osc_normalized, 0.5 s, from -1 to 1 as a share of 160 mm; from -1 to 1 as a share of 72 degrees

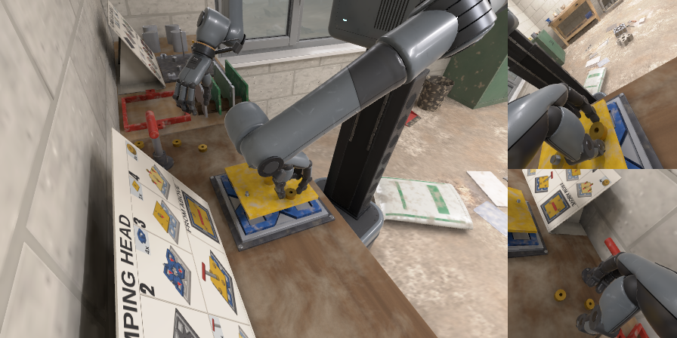R 528 -255 915, 0 0 -100, 96 26 0, 45, tips 17 16 124, 26 78 125, 6 78 125, -15 78 121. L 537 127 863, 0 0 -100, 99 -16 0, 15, tips 16 -24 124, 25 -66 125, 6 -45 63, -14 -43 56. Camera 907 402 1324, -51 -55 -66, -75 66 2

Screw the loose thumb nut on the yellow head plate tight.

[0.000, 0.000, 0.000, 0.000, 0.000, 0.000, 0.05, 0.000, 0.000, 0.000, 0.000, 0.000, 0.000, 0.000, 0.000, 0.000, 0.000, 0.000, 0.000, 0.026, 0.002, -0.003, -0.006, 0.002, 0.792, 0.63, 0.003, 0.010, 0.000, 0.001, -0.014, 0.000, 0.000, 0.013, 0.045, -0.001, 0.019, 0.039]
